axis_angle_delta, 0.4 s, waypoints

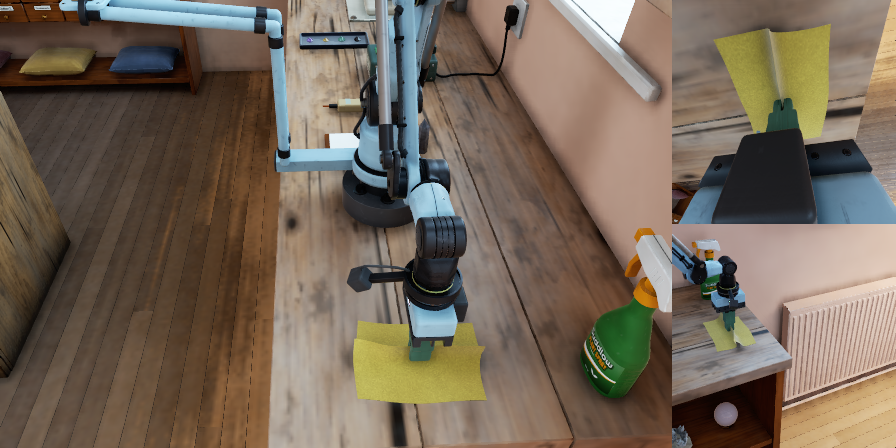R 356 7 928, 0 0 -100, 100 -1 0, 2. Camera 777 -132 1549, -74 4 -67, 5 100 0

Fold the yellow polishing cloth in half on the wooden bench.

position: -3.2 0.6 5.1; rotation: -0.73 0.68 -0.03 4.3; gripper: 0.4
